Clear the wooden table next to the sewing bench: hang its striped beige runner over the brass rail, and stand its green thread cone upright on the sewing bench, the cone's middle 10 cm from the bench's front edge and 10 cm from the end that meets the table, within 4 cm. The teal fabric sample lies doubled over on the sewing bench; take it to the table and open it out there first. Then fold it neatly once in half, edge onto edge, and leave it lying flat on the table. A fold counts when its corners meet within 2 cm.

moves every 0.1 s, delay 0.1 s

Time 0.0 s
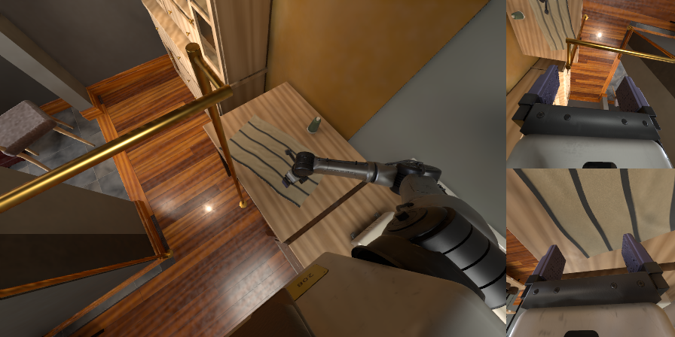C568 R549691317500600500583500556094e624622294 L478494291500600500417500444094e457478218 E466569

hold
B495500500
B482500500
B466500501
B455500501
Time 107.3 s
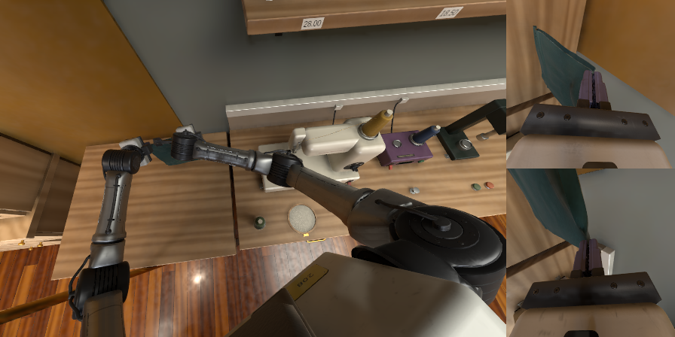C568 R438646349480570568481429567002e526628305 L394646336480570569480428567002e408622223 E466569

hold
hold
hold
hold
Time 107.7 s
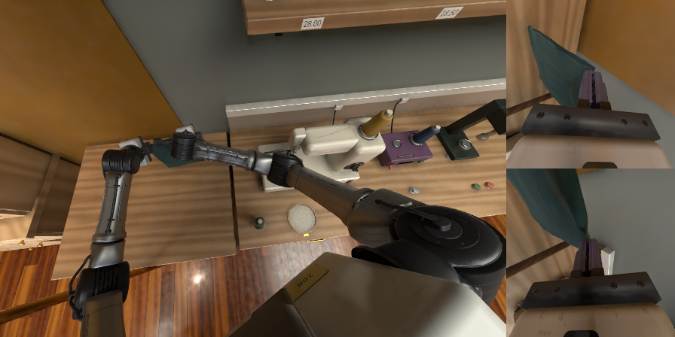C568 R438646349480570568481429567002e526628305 L394646336480570569480428567002e408622223 E466569

hold
hold
hold
hold
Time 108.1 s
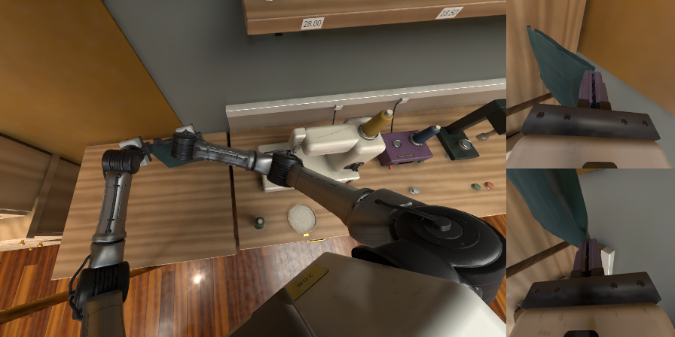C568 R438646349480570568481429567002e526628305 L394646336480570569480428567002e408622223 E466569

hold
hold
hold
hold
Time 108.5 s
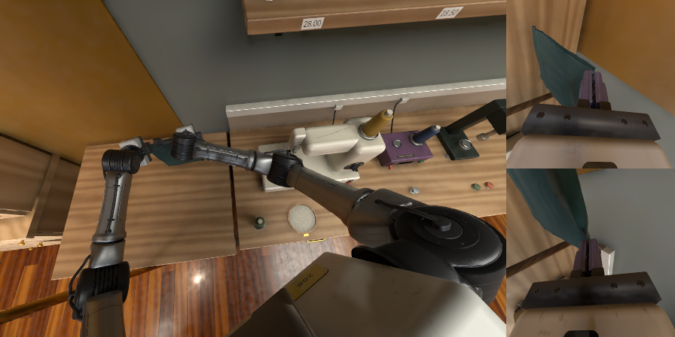C568 R438646349480570568481429567002e526628305 L394646336480570569480428567002e408622223 E466569

hold
hold
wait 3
R500502498 L501502498
R501505495 L501505495
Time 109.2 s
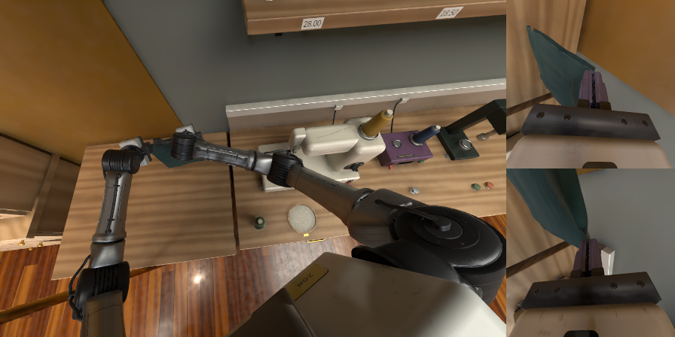C568 R438646349480570568481429567002e526628305 L394646336480570569480428567002e408622223 E466569

R502509490 L502509491
R504512486501500500500 L504512487501500501500
R505515481 L506515482
R506517477 L507517478
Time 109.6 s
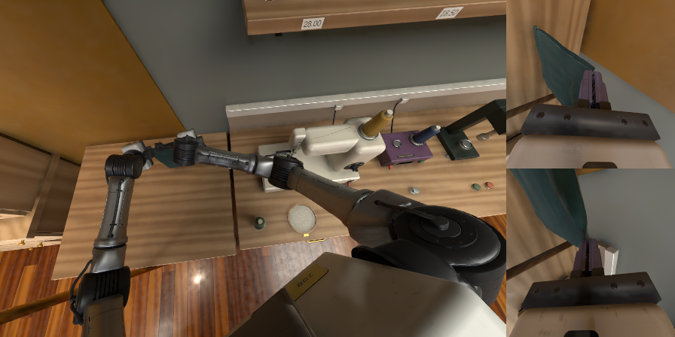C568 R439650346480570569481428567002e528631302 L395650333480569569481428567002e408625219 E466569

R507517475 L507517475
R507517474 L507517474
R508518473499500500500 L507518473499501500500
R508519471498500500500 L508519472498501499500
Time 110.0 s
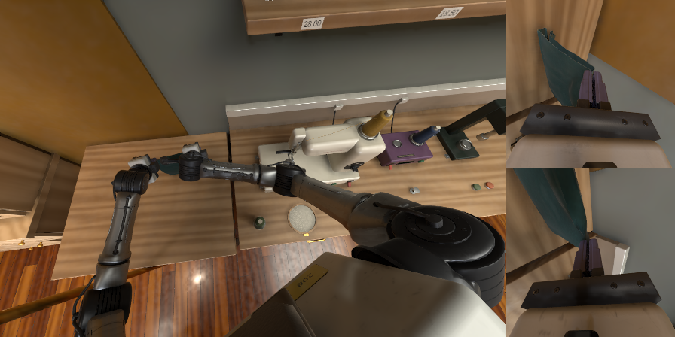C568 R442657335480570569481428567002e532637297 L398657322480569569481428566002e408630209 E466569

R508521471498500499500 L508521471498500499500
R508523470497500499500 L508524470497500499500
R508526470496500499500 L509526470496500499500
R508528469496500499500 L509527470496500499500
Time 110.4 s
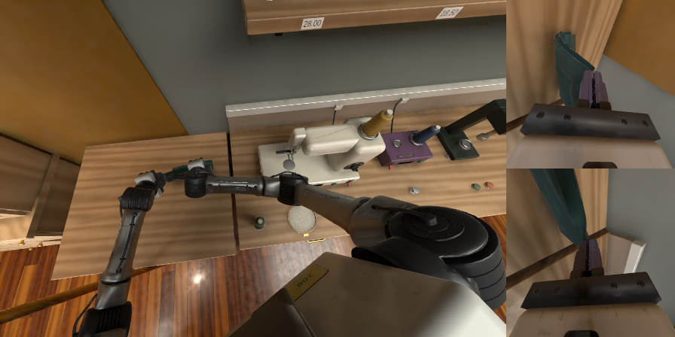C568 R445666322481572567480431569002e535642290 L401666310481572567481430569002e408633197 E466569

R509529470497500499500 L508530470496500499500e507509475
R509530471497500499500 L508531470497500499500
R508532472e507508485 L508532472498500499500
R507533473498500500500 L507533474
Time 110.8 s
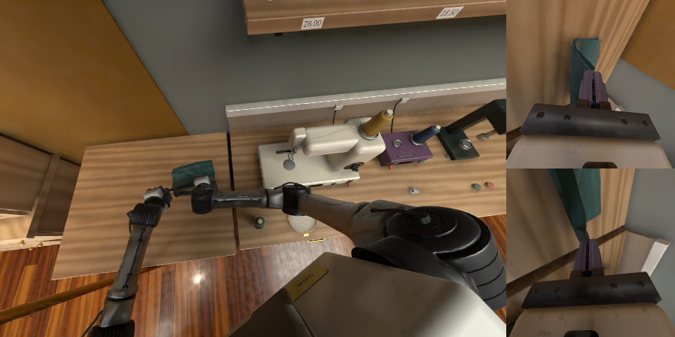C568 R449679309482576563479435573002e539647282 L405679296482576563479435573002e410637186 E466569

R507533475498500500500 L507534476498500500500
R507533477497500499500 L507534477497500499500
R506533479496500499500 L506532480496500499500
R505531481496500499500 L505531481496500499500
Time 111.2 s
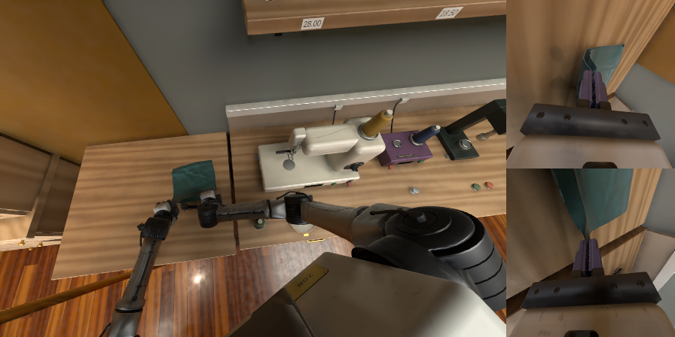C568 R452692299482577561479437574002e542651275 L408692287483577561479437574002e414640178 E466569

R505527482496500499500 L505527482496500499500
R505522481496500499500 L505522481496500499500
R505515482497500499500 L505515482497500499500
R504509484 L505510483
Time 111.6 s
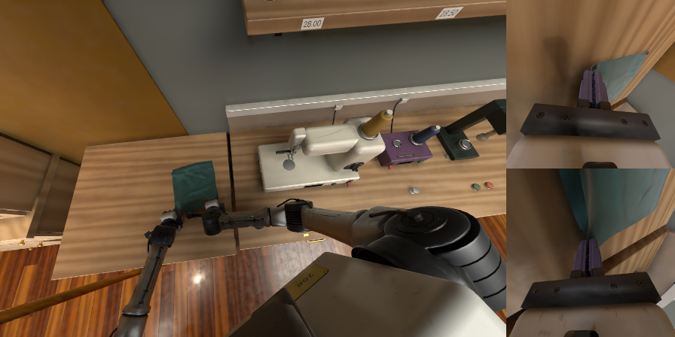C568 R455706290484582556478442579002e542652269 L410706277484581556478442578002e416641174 E466569

R504505488 L503505488
R503503492 L502502492
R501501497
hold
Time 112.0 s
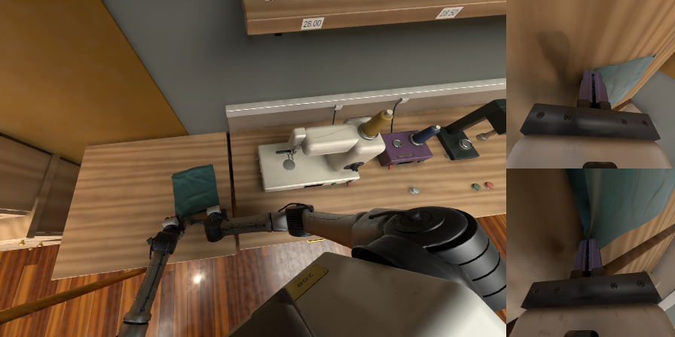C568 R456708284484582555477443579002e543653266 L412708272484582555478443579002e417641170 E466569

hold
Le504502499
Le513508497
Le523514496
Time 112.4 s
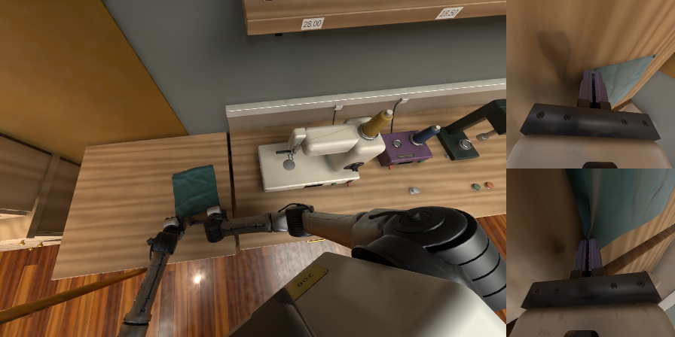C568 R456709284484582555477443579002e543653266 L412708272484582555478443579002e418641170 E466569

Le528516496
Le531516498
Le532515500
Le533514502
